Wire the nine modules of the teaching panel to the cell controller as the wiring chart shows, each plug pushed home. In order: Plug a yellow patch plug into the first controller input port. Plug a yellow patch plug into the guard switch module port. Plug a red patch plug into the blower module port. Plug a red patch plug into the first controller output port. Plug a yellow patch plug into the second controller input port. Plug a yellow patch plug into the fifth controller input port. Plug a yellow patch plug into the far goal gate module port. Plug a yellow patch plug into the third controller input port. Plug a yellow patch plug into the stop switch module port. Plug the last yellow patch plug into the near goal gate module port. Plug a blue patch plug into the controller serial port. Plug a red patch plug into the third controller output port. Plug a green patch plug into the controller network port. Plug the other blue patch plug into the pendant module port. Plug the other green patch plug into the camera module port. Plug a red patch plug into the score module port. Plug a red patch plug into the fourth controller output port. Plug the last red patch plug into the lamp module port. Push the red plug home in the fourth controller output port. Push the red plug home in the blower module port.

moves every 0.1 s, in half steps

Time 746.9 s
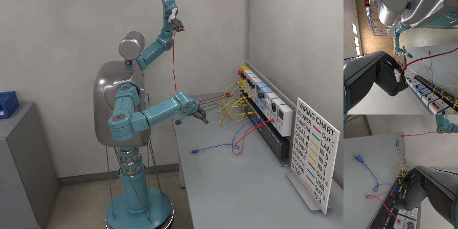C526 R528672585567574506491500600015t517526606i517568608m506543574e438642526 L507589713561574473540501592002t518466607i519443608m506455563e478616769

hold
hold
hold
hold
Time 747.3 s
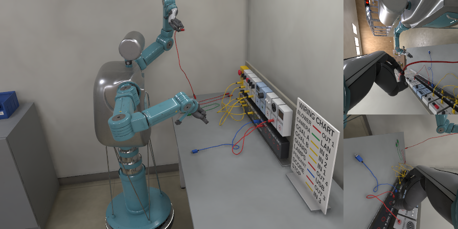C526 R528672585567574506491500600015t517526606i517568608m506543574e438642526 L507589713561574473540501592002t518466607i519443608m506455563e478616769

B501497500
B502491500
B503483500
B504475500
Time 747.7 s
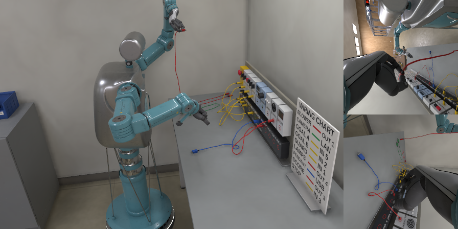C526 R530672580567574506491500600015t517526606i517568608m506543574e439642522 L509589708561574473540501592002t518466607i519443608m506455563e479616766

B505468500
B506462500
B507456500
B508450500
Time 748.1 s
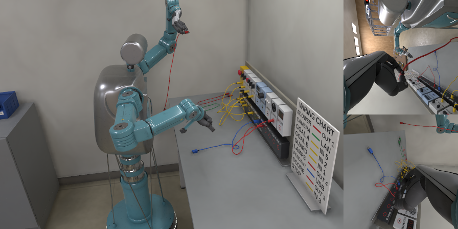C526 R534672562567574506491500600015t517526606i517568608m506543574e443642506 L513589690561574473540501592002t518466607i519443608m506455563e483616749

B509445500
B510441501
B510438501
B511435500
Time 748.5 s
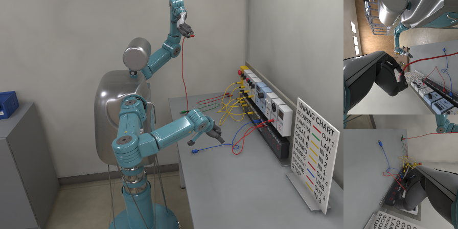C526 R541672536567574506491500600015t517526606i517568608m506543574e450642481 L520589664561574473539501592002t518466607i519443608m506455563e489616724

B511433500
B511431500
B511431500
B511432500
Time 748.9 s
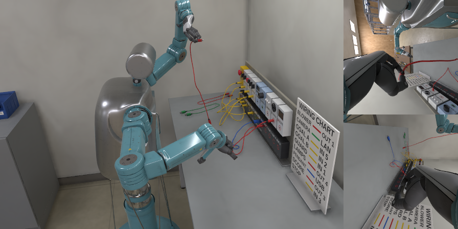C526 R548672506567574506491500600015t517526606i517568608m506543574e457642451 L528589633561574473539501592002t518466607i519443608m506455563e497616694

B511433500
B511435500
B511438501
B510441501
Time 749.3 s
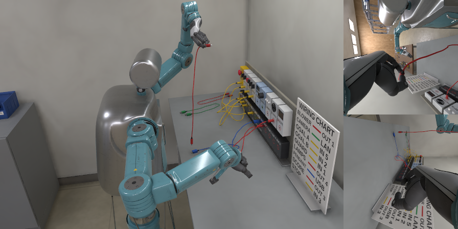C526 R556672478567574507490500600015t517526606i517568608m506543574e465642422 L535589606561574473539501592002t518466607i519443608m506455563e504616666

B509445500
B508451500
B507457500
B506463500
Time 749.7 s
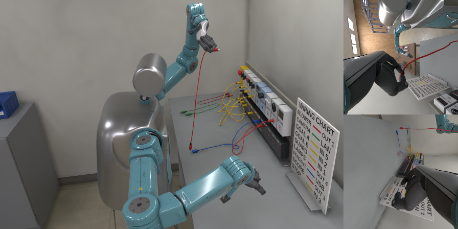C526 R561672457567574507490500600015t517526606i517568608m506543574e471642400 L540589585561574473539501592002t518466607i519443608m506455563e510616644

B505469500
B504476500
B502484500
B501491500
